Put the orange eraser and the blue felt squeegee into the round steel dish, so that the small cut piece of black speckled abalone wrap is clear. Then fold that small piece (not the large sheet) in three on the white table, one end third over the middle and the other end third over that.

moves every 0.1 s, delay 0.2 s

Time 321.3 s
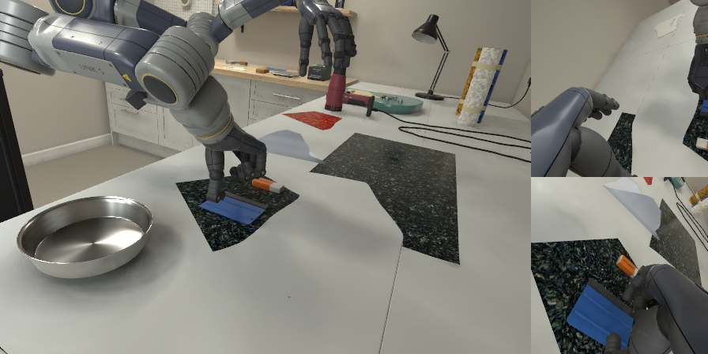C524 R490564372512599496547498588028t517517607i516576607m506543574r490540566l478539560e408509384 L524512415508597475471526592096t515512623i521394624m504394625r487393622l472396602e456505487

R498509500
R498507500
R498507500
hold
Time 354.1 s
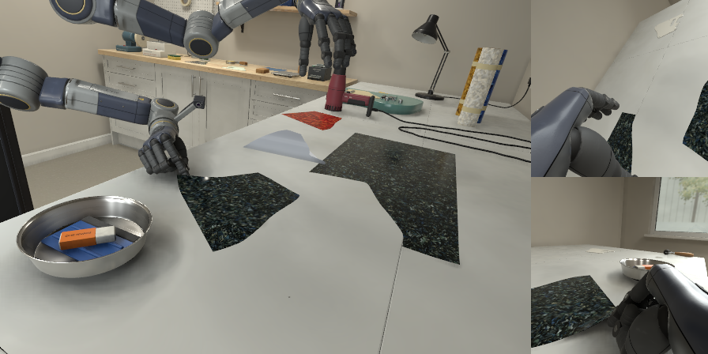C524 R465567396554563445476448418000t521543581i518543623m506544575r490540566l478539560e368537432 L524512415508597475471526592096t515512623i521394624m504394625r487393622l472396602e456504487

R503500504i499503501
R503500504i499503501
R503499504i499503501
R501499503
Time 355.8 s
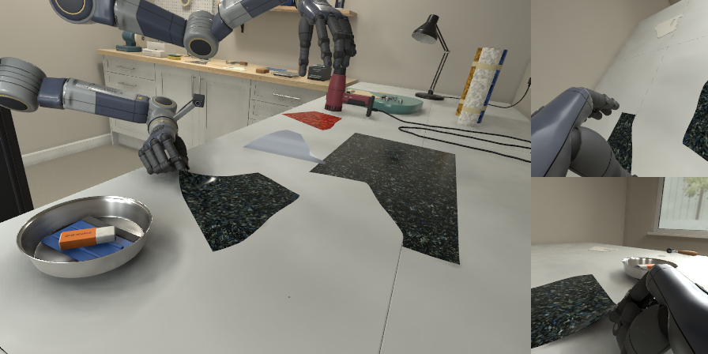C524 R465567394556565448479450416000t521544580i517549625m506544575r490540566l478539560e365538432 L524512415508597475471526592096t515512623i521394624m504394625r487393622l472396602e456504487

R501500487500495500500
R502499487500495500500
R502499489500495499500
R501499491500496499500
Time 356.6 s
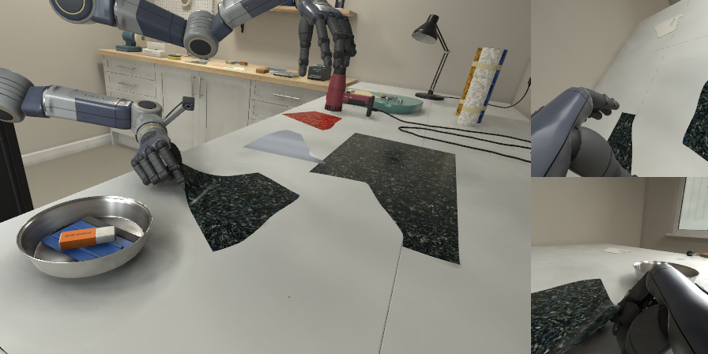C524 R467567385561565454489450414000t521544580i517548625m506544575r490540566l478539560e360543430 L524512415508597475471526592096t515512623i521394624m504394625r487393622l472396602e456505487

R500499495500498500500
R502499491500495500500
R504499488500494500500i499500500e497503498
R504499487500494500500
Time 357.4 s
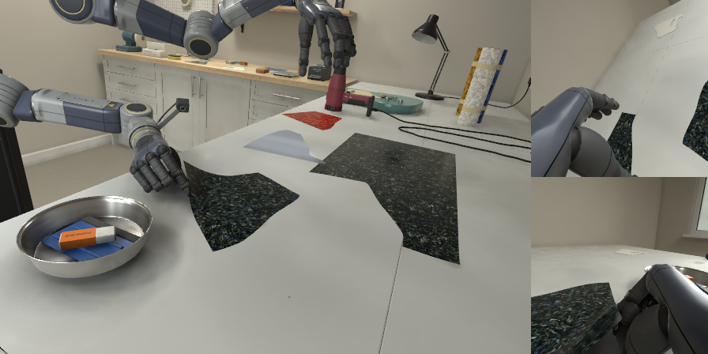C524 R471566378567564462500450414000t521544580i517548625m506544575r490540566l478539560e358546428 L524512415508597475471526592096t515512623i521394624m504394625r487393622l472396602e456505487

R506493491500497500500
R506492494500498500500
R505491498
R503492500
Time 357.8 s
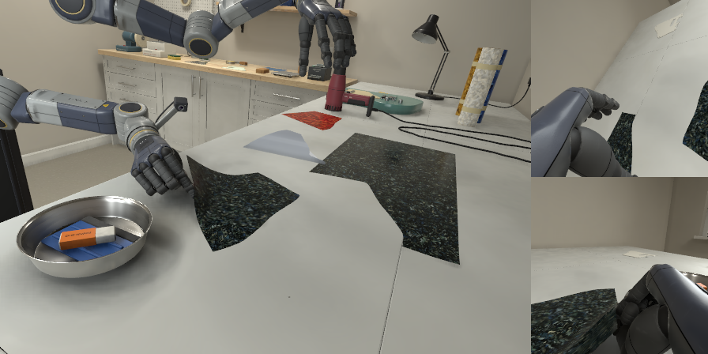C524 R474564375568565466504450414000t521544580i517548624m506544575r490540566l478539560e359546427 L524512415508597475471526592096t515512623i521394624m504394625r487393622l472396602e456505487

R501495500
R500498500
hold
hold
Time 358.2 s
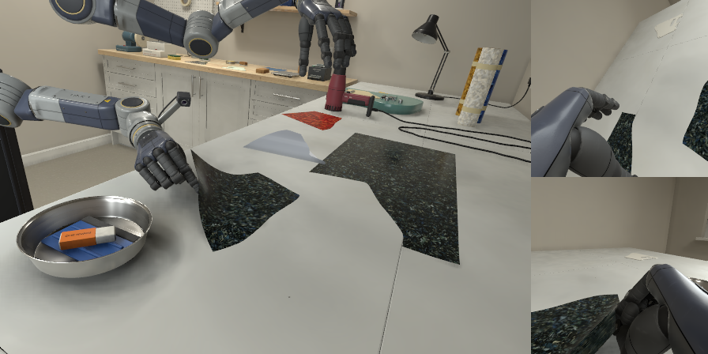C524 R475562375568565466504450414000t521544580i517548625m506544575r490540566l478539560e361545428 L524512415508597475471526592096t515512623i521394624m504394625r487393622l472396602e456505487

R502497502500498500500
R506493504499496501500e505494504
R508491505499495501500
R509491505499495502500
R510491505498494503500
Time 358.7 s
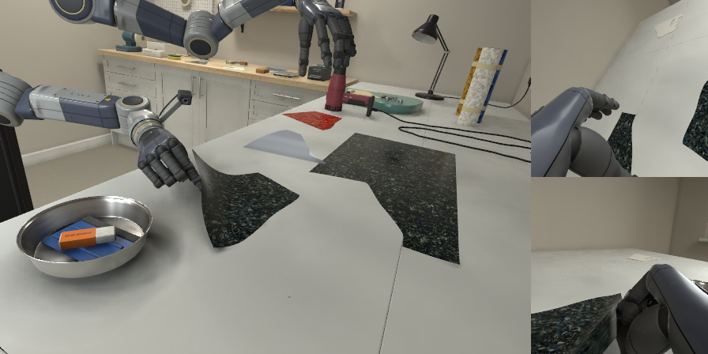C524 R477560376569565468509449415000t521544580i517548625m506544575r490540566l478539560e362544429 L524512415508597475471526592096t515512623i521394624m504394625r487393622l472396602e456505487

R510492506497492503500
R510494505497492504500
R510494505497492504500
R509495505497492503500
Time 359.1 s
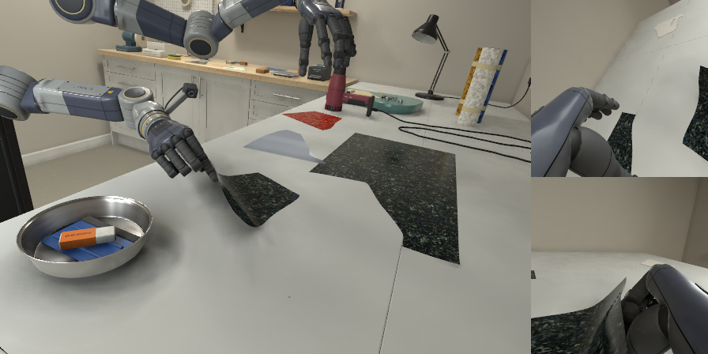C524 R482557379569567473519447418000t521544580i517548625m506544575r490540566l478539560e364541430 L524512415508597475470526592096t515512623i521394624m504394625r487393622l472396602e456505487

R507496504498494503500
R504497503499497502500i500499500
hold
hold
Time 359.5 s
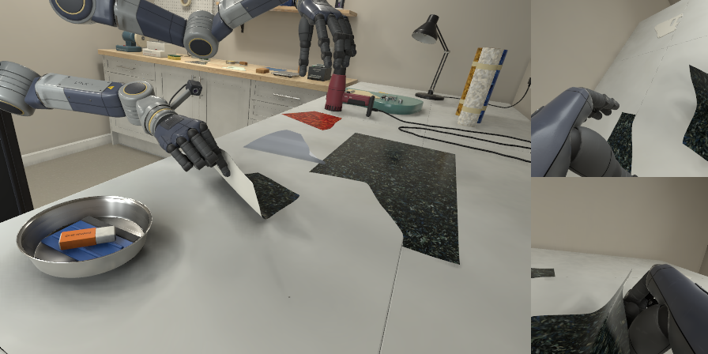C524 R486555381568570477530445422000t521544580i517548625m506544575r490540566l478539560e367539431 L524512415508597475471526592096t515512623i521394624m504394625r487393622l472396602e456505487

hold
R502497501498497501500
R506494503496494503500e507490505
R509492504496492504500e510485507
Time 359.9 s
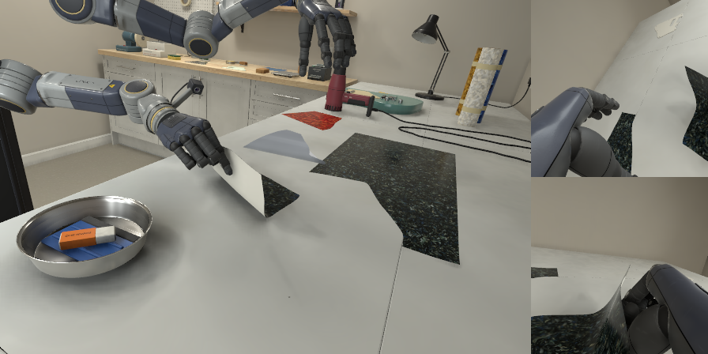C524 R486555381567570477531445422000t521544580i517547624m506544575r490540566l478539560e367538431 L524512415508597475471526592096t515512623i521394624m504394625r487393622l472396602e456505487

R511493506495491505500i499500500
R512496506494490505500
R513499506493489505500
R512504505493489504500
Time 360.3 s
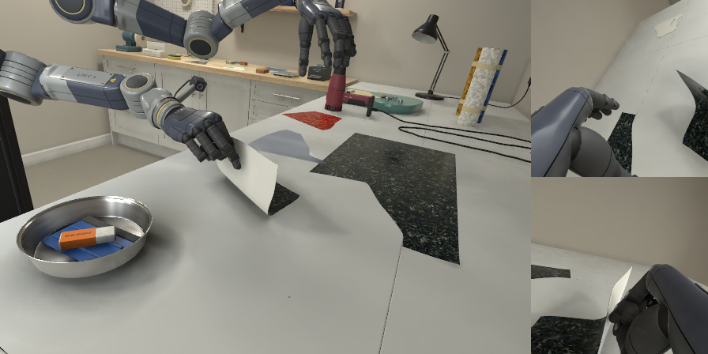C524 R491552384565573480544442431000t521544580i517548624m506544575r490540566l478539560e371532434 L524512415508597475470526592096t515512623i521394624m504394625r487393622l472396602e456505487

R510508505494488504500
R508511504495488504500i499500500
R506512502496489503500
R504514501496490501500
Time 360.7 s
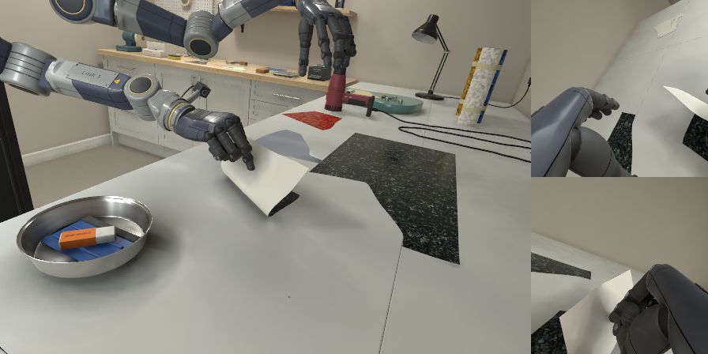C524 R497556386563577485561440448000t521544580i517548625m506544575r490540566l478539560e376525435 L524512415508597475471526592096t515512623i521394624m504394625r487393622l472396602e456505487

R502514501497492501500
R500513499498493501500e515481496
R500510499498494501500e512486495
R499507499i500499500e507494496
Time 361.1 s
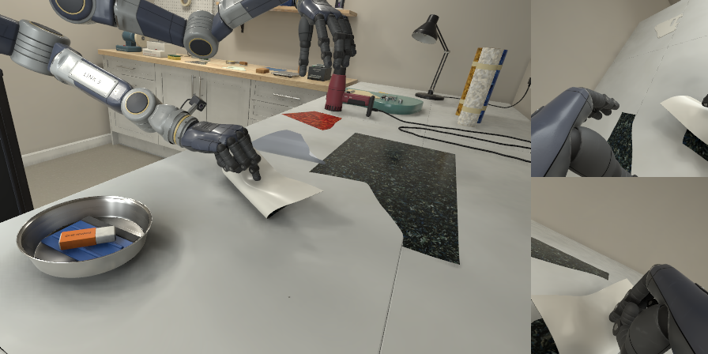C524 R499561387563577489568439458000t521544580i517549625m506544575r490540566l478539560e383514435 L524512415508597475471526592096t515512623i521394624m504394625r487393622l472396602e456505487

hold
hold
hold
Ri500498499
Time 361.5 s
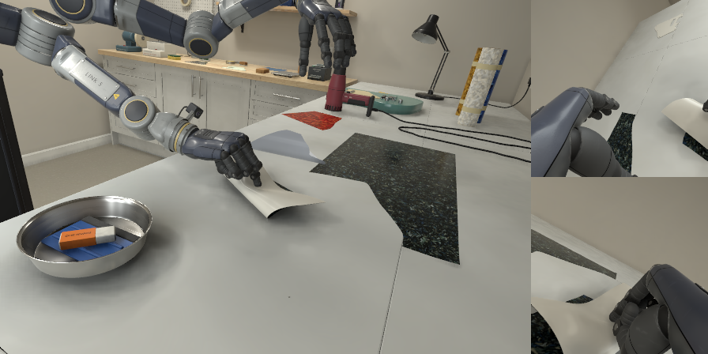C524 R499563388563577491570439462000t521544580i517549625m506544575r490540566l478539560e384512434 L524512415508597475471526592096t515512623i521394624m504394625r487393622l472396602e456505487

Lt502499500i500499499
Lt527482502i501494497m500494499r500498500
Ri500497499 Lt554452492i503477488m500480496r499489496l498497498
Lt556425473i504470481m500466488r497476488l495493495
Lt523413456i504474480m500467484r496472483l491486489
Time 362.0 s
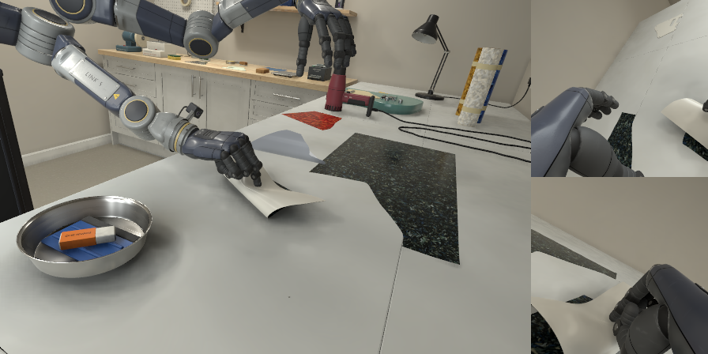C524 R499563388563577491570439462000t521544580i517549625m506544575r490540566l478539560e385512434 L524512415508597475470526592093t545494625i522385620m504385624r487389621l472395602e456505487

Lt487430459m500480486l491484486
Lt477460476m500490491r498490492l493489489
Lt490487492i500501500m501494494r499495495l497495494
Lt497502503i495518515m500512509r500502501
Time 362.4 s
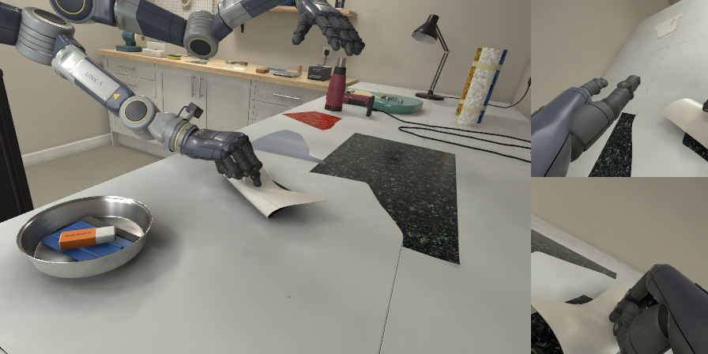C524 R499563388563577491570439462000t521544580i517548625m506544575r490540566l478539560e385512434 L524512415508597475471526592031t563402577i526360601m504352607r483361604l462380589e456505487

Rt501500500 Lt495517511i491549527m499557521r501532516l501515510
Lt483530512i491576522m500595496r504581507l508554514
Ri500497499 Lt470540504i497573507m502585462r507591467l515577488
R498501498 Lt468540493i501543498m504545450r506560448l513559460
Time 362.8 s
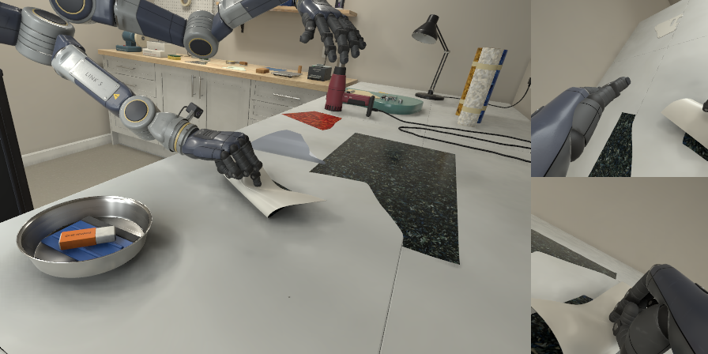C524 R499563387563577491570439462000t521544580i517548625m506544575r490540566l478539560e385512434 L524512415508597475471526592000t555414589i516407627m502412625r484400619l464402602e456505487

Lt473540492i502520496r503518459l512525462
Lt472542490i500509498l504503482
Lt474540491i500508498l501501494
Rt500500499i500497498 L497503496500502500500i499507498l500500496
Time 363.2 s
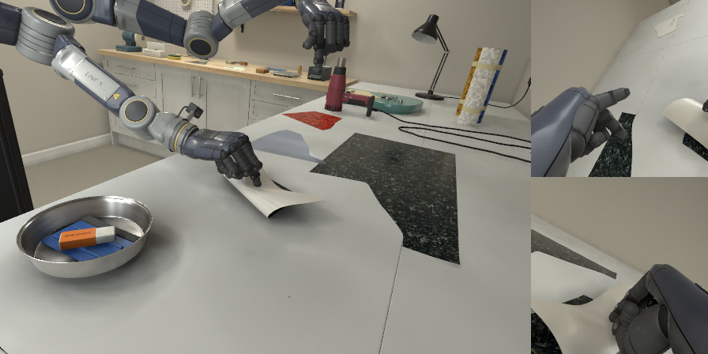C524 R499563387563577491570439462000t522544580i517548625m506544575r490540566l478539560e385512434 L524512415508597475470526592000t552413591i515442627m506457575r490460567l478462564e456505487

L494514488500504500500l500499497
Rt499500500i500496498 L492524479499506500500i498503499
Ri501495498 L491531473499508499500t495513498i497497501
Ri501494498 L489535470499509499500t495512500i496495501
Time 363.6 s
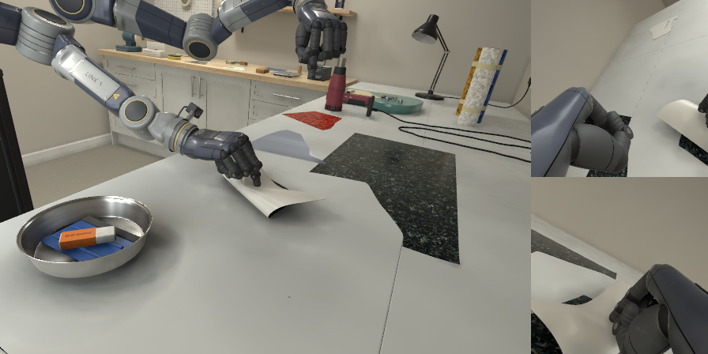C524 R499563388563577491570439462000t521544580i517548624m506544575r490540566l478539560e385512434 L522518410506596474476527593000t531444582i518459622m506457575r490460566l478461560e456508485

Ri501493497 L489536469498509500500i496493501
Ri501493497 L489536469498510500500t495512501
L489536470498511499500t495512501i494486504
Ri501496498 L489536472499510499500t496508501i495488503
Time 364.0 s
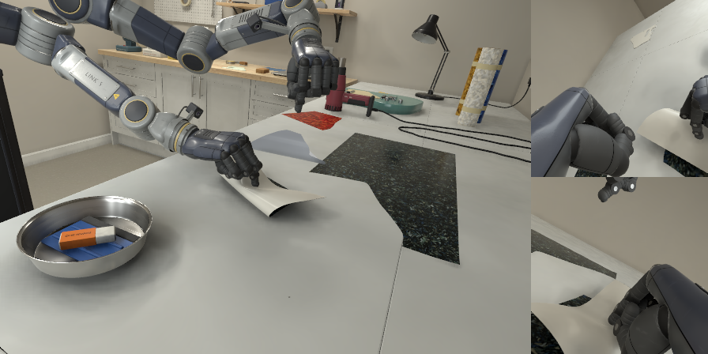C524 R499563387563577491570439462000t521544580i518542622m506544575r490540566l478539560e385512434 L518534397503596471490529595000t531448582i520464618m506457575r490460566l478461560e455515476

L490539476499507500500t499504499i497496501
L491539481t498502499i497496502e496510486
L493536488500501499500i498499501
L495529493t498500499
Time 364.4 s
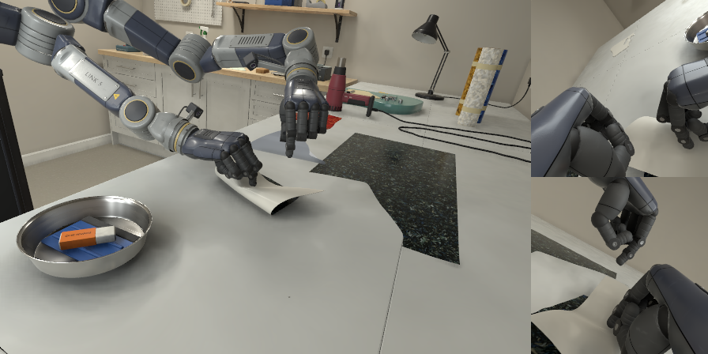C524 R499563387563577491570439462000t521544580i519539620m506544575r490540566l478539560e385512434 L513551386499595470500530595000t526457582i517451623m506457575r490460566l478461560e453520468

L496523496t498499499i499502500
L497518497t497499499i499500501
L497515498i500502500
L497511498
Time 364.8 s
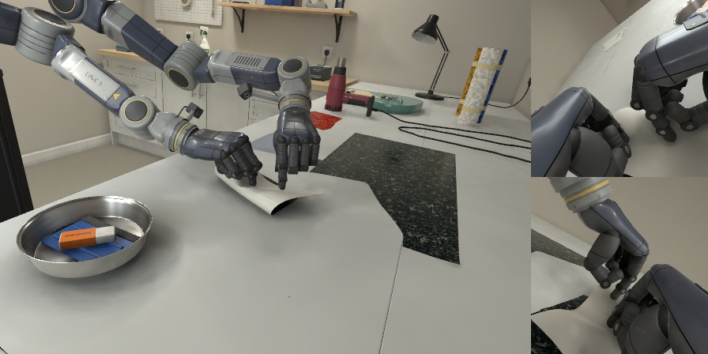C524 R499563388563577491570439462000t521544580i519539620m506544575r490540566l478539560e385512434 L512563384500595470501530595000t523457581i517451624m506457575r490460566l478461560e451524465

L497506499500500500500t499499499i501505499
Li501505499
Rt501500500 Li501503499
Li500501500
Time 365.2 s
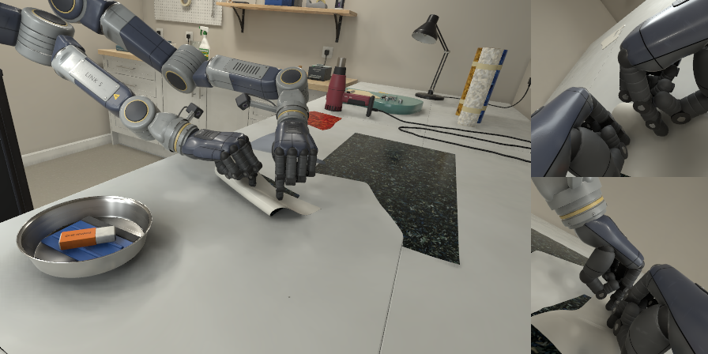C524 R499563388563577491570439462000t521544580i519538620m506544575r490540566l478539560e384512434 L512566384500595469501531595000t521456580i518453624m506457575r490460566l478461560e450525465

Ri499500500
hold
Re505494498 Li500499500
Re509487497
Re510485496 Li500498500
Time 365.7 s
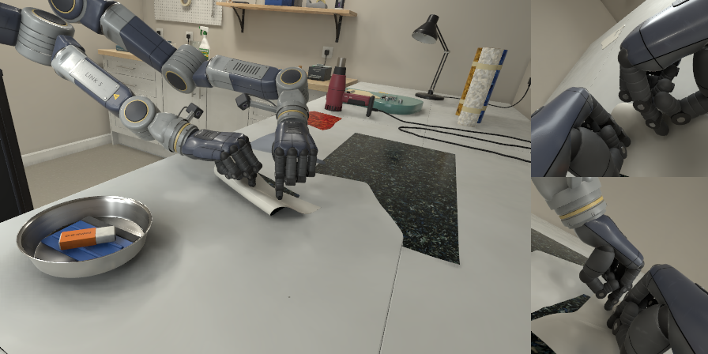C524 R499563387563577491570439462000t521544580i519538620m506544575r490540566l478539560e385511434 L512566384500595469501531595000t521456580i518454624m506457575r490460566l478461560e450525465

Re510485495
R498498497499501501500 Li499498501
R497495497497503503500t500500501i499501501e498500502
R497494493495505505500e489518505
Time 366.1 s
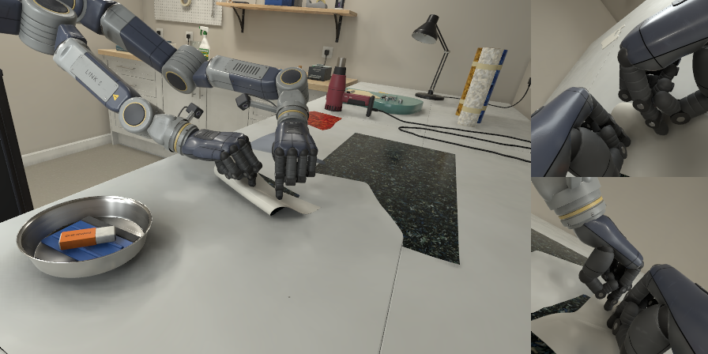C524 R499563387562578491570439462000t521544580i519538620m506544575r490540566l478539560e388504433 L512566384500595469500531595000t521456580i518454624m506457575r490460566l478461560e450525465

R497493491494505505500e481546502 Li499497501
R496492501495504505500t499500500e475559497
R495489507494505508500i499499499e481543494 L499500499
R494486503491507510500i499499499 Li499498501
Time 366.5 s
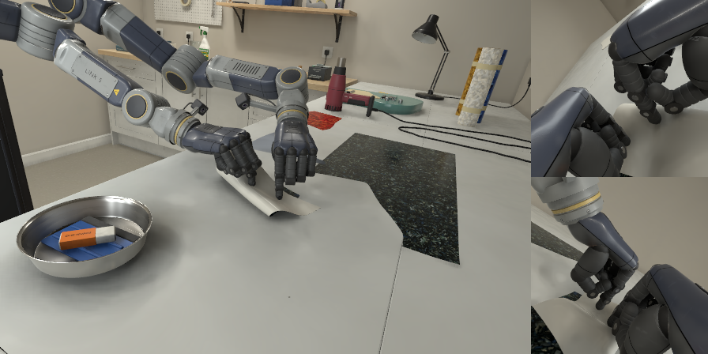C524 R498561385556581481572442462000t521544581i518541622m506544575r490540566l478539560e380519435 L512566384500595469501531595000t521456580i517453624m506457575r490460566l478461560e450525465

R493485498489509511500
R493486496490507510500i498502501
R492488494496501509500i498506503
R492490493501495509500i499507503 L497501498
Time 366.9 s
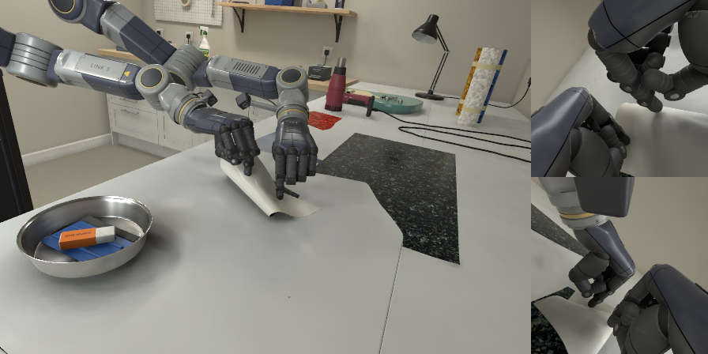C524 R495555386540585465576448461000t521544581i519540621m506544575r490540566l478539560e379524434 L512565384500595469500531595000t521456580i517452625m506457575r490460566l478461560e450525465

R491493494505490509500 L494501496501502500500
R491494494506488509500 L491501494502503500500
R490495493506488508500 L489501492502503500500
R490495493506489508500e514459492 L489501492502504500500i499497501
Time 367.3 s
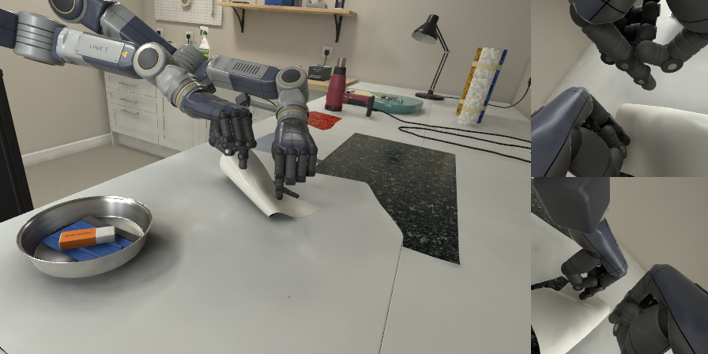C524 R491552383530591473587462468000t520544580i518546624m506544575r490540566l478539560e383503438 L510565383500596470503530595000t521456580i517453624m506457575r490460566l478461560e450524464

R490495493506488508500t501500500 L489501492502504500500
R489496494507486508500 L488501491502504500500
R488497495507486508500 L487501491502504500500
R487498496507486509500 L488501491502504500500
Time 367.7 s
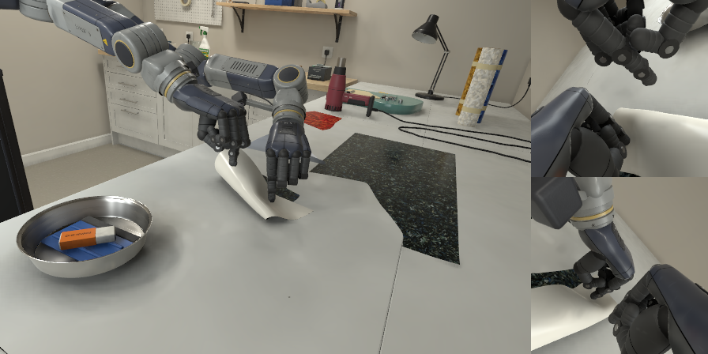C524 R488550382524596486594474480000t521544580i518546624m506544575r490540566l478539560e389489434 L507565380498596473507528596000t521456580i517451625m506457575r490460566l478461560e450524462

R485498497505486508500i500502501 L488502491502504500500i500499500
R482499498503485506500 L488502490503504500500
R478501500501484504500e506492492 L488501491503504500500
R476503501500483503500i499501500 L489501492502504500500
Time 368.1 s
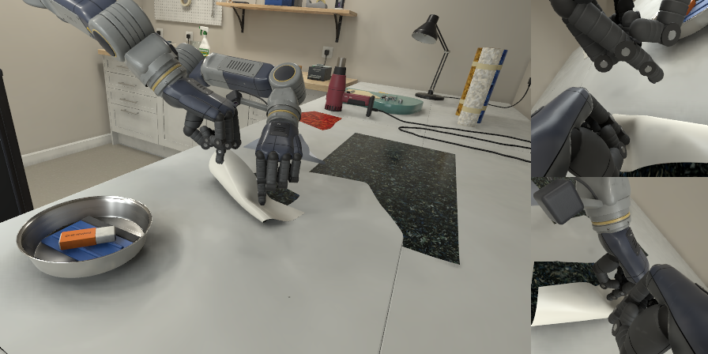C524 R482550381514599498599486499000t521544581i518546624m506544575r490540566l478539560e393485429 L503565377497597475513525596000t521456580i517452624m506457575r490460566l478461560e450524460

R475504504500483503500 L491502494501503500500
R474505505500483504500 Li500500501
R475505504499484503500
R477504503499486503500i500499500e503498496
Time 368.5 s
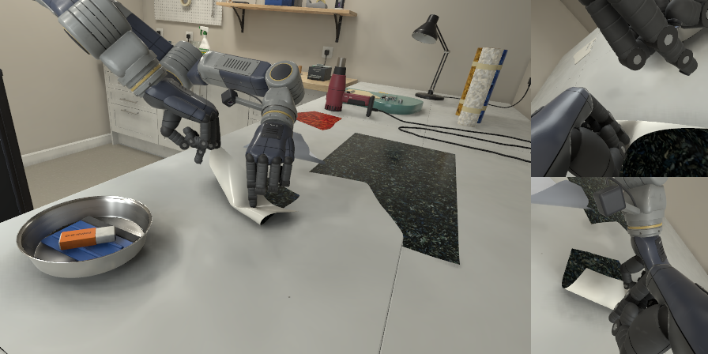C524 R471551383509600502597491524000t521544580i517547624m506544575r490540566l478539560e393483428 L500565374496597478517523596000t521456580i517451625m506457575r490460566l478461560e450523458

R485503502500491502500 Li500501499
R494501500i500500501
hold
hold
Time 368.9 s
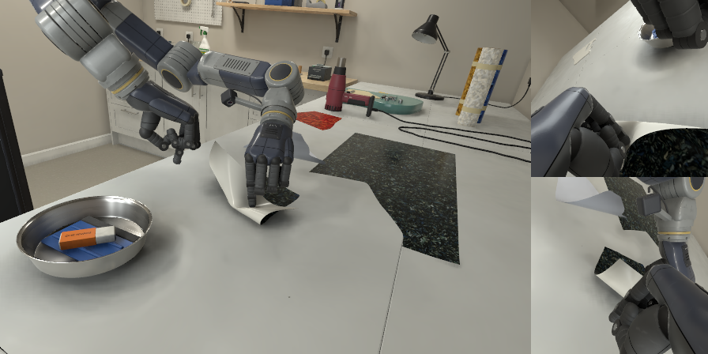C524 R464553384506600502591494540000t521544580i517547624m506544575r490540566l478539560e394482427 L500565374496597478517523596000t521456580i517453624m506457575r490460566l478461560e450523458

R498499500 Li500499500
Rt503504501i499509502m500499502
Rt515515507i498540504m499501519r500499510l500500503
Rt526530508i501571493m498536548r498514540l499501518
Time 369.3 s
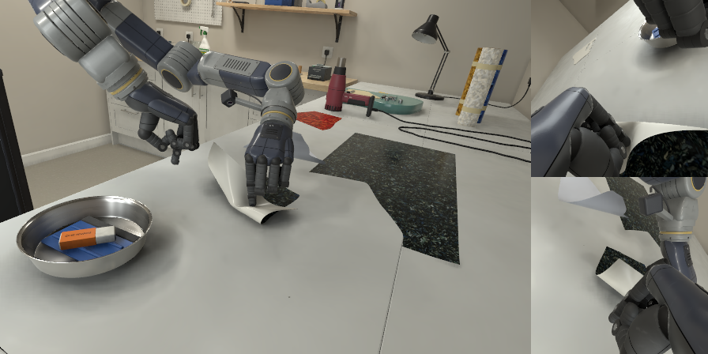C524 R464553384505600502591494540000t522544581i517548625m506544575r490540566l478539560e393482428 L500566374496597478517523596000t521456580i518455624m506457575r490460566l478461560e450523458

R499499499500499500500t530540501i506583473m498590538r494561552l490528542
Rt521542489i506559469m499604503r493595525l482571531
R499499499500500500500t510532482i508526480r495587489l482577506
Rt501517486i506506494l488552484 Li499498501
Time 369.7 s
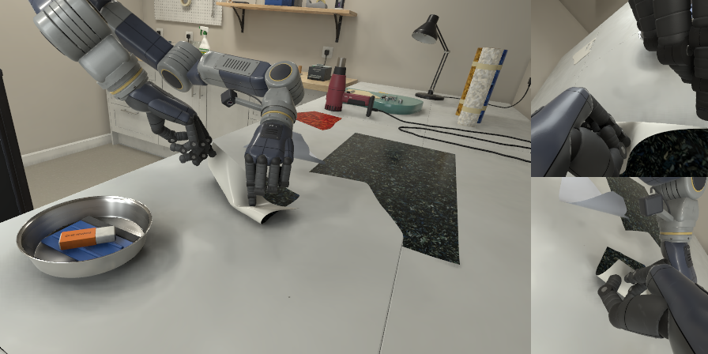C524 R464553384505600502591494541029t557586587i521635606m504626622r484597622l469568604e394482427 L500566374496597478517523596000t521456580i518455624m506457575r490460566l478461560e450523458

Rt496507493i503496503m501504495l497518487
Rt500499501i500478512m501487509r500497502l499503497 Li499496501
Rt504496504i498456511m501461516r502475514l503489507 Li499496501
Rt506493506i498450500m500447507r503452512l507469511 Li499496501
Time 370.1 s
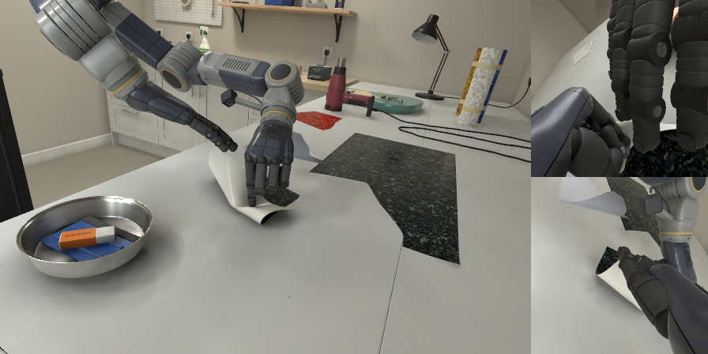C524 R464553384505600502591494541022t558603573i526633607m505647608r483642600l458619588e394482427 L500565374496597478517523596000t521456580i517453624m506457575r490460566l478461560e450523458

Rt505495504i498466495m500454498r503449501l509460505
Rt503496503i499485495m500474494r502464492l507465495 Li499495502
R499501498i500492496m500486496l503480493
Ri500494496m500488494 Li499494502
